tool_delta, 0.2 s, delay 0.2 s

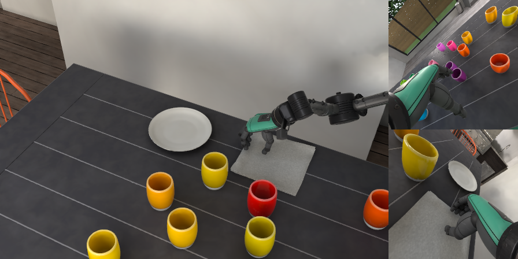R 187 1074 1034, 0 100 1, -92 0 40, 40, tips 15 19 124, 21 74 126, 4 74 125, -12 75 122, -28 77 109. L 683 859 767, 0 100 0, 45 0 89, 96, tips 15 12 123, 21 -106 124, 4 -106 125, -13 -107 122, -28 -104 102. Camera 1858, 0 69 72, 100 0 0

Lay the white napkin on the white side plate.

R500501509500500500501t499500500i500500500m500500500r500499500l500500500 L500500501
